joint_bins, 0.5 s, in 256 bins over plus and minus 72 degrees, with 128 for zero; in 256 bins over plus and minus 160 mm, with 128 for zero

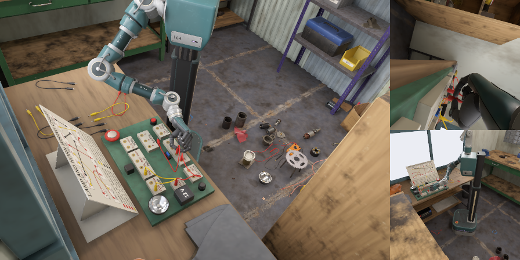R joints 46 26 -96 108 -32 -56 16, 493 97 848, 91 -12 -40, 15 99 4, 0, tips 17 36 106, 20 56 108, 6 45 63, -10 43 56, -22 42 51. Torso joints 723. Base. Camera 1211 182 1791, -67 -3 -74, -19 97 14

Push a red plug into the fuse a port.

127 128 128 127 127 128 128 0 129 128 128 128 128 128 128 128 128 128 128 128 128 128 128 128 128 128 128
